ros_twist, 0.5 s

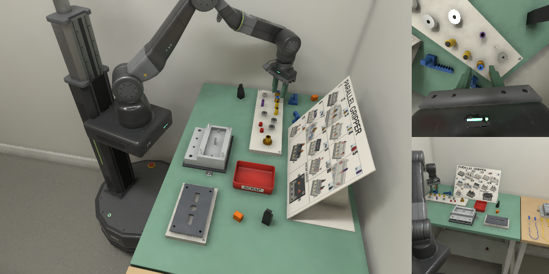R 584 337 65, 0 0 -100, -86 51 -1, 40. Base. Camera 773 -735 774, -33 65 -68, 89 45 -1

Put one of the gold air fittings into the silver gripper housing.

twist: {linear: {x: 0.002, y: 0.003, z: -0.068}, angular: {x: 0.01, y: 0.01, z: 0.00}}
gripper: {position: 0.040}
cmd_vel: {linear: {x: 0.000, y: 0.000}, angular: {z: 0.000}}
